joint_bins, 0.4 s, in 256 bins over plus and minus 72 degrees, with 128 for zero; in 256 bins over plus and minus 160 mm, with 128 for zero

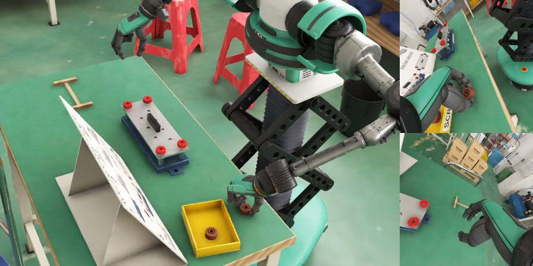R joints 93 76 -85 137 54 -82 78, 436 -239 170, 0 0 -100, 97 -25 0, 36, tips 15 22 124, 24 72 125, 6 73 125, -10 40 66, -22 39 60. L joints 87 91 -106 104 125 -55 -85, 367 360 15, 0 0 -100, -20 98 0, 24, tips 15 -24 124, 24 -61 126, 6 -66 125, -10 -41 66, -21 -39 59. Torso joints 245. Base. Camera 997 1161 1053, -40 -67 -62, -88 48 5

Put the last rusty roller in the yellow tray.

128 128 128 128 128 128 128 95 128 128 128 128 128 128 128 128 128 128 128 128 128 128 128 131 130 133 130 127 122 133 19 128 119 126 128 132 126 128 133 126 128 128 126 129 128 126 128 128 128 128
